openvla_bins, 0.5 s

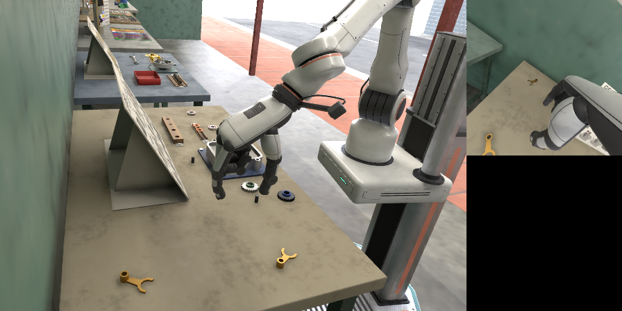R 18 69 722, -8 88 46, -95 6 -30, 49, tips 21 17 177, 21 112 178, 9 62 106, -14 57 94, -30 55 85. Base. Camera 534, 9 -89 -45

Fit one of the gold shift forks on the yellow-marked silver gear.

45 159 95 132 93 109 43 128 139 128 128 118 128 128 128 128 128 128 128 128 128 128 128 128 128
